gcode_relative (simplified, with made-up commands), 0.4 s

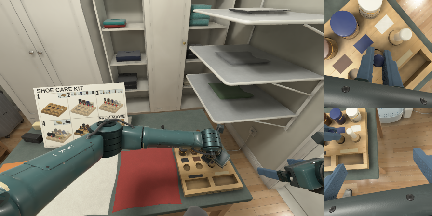R 422 -293 1015, 55 27 -79, 45 -89 0, 110. L 485 -123 909, 35 -27 -90, -59 -81 1, 15. Base. Head 12 38. Camera 114 18 1438, 77 16 -62, 21 -98 0

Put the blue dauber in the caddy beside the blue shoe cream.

T2 G91 G1 X-0.1 Y0.2 Z-3.0 A0.0 B0.0 C0.0 S9.7
